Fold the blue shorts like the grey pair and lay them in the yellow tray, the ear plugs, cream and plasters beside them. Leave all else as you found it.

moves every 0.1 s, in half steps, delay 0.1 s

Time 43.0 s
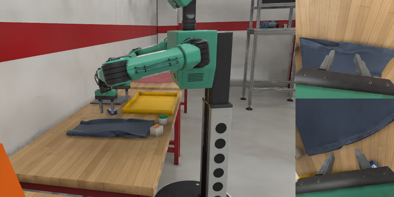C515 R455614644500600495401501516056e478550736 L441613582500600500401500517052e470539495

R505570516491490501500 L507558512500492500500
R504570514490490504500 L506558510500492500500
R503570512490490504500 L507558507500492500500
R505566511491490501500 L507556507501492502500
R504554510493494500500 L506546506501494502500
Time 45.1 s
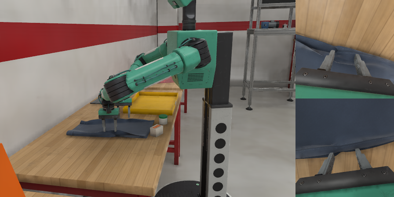C515 R457643649500599483400500498056e489560741 L443640587500600500400500501052e470557502

R503502498 L503510501500496500500
R504504500 L502510499
R503504498500498500500 L502510499
R503504498 L500508500
R503504498 L499508498500498500500
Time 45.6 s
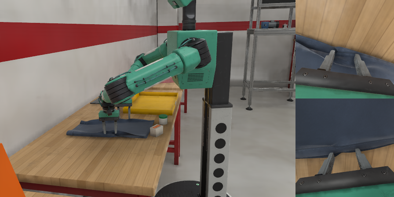C515 R457644649501598483400500496056e489561741 L443644588500600500400500499052e470559503

R503504498 L501510497
R503506498 L503510498
R502506499 L502510496
R502506499 L501510497
R502506499 L501510497
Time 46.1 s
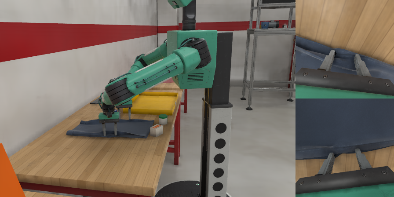C515 R458646649501598483400500496056e489562741 L442646587500600500400500498052e470561504

R502506499 L503508498
R502496499 L503496498
hold
hold
hold
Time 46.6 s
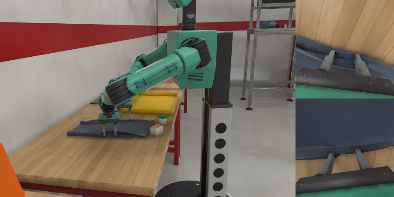C515 R458647649501598483400500496056e489562740 L442647587500600500400500498052e471561504

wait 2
L503500501
R502500499 L503502501
R502504499 L503504501
R501504497 L502504499
R502504496 L503504498
R503504498
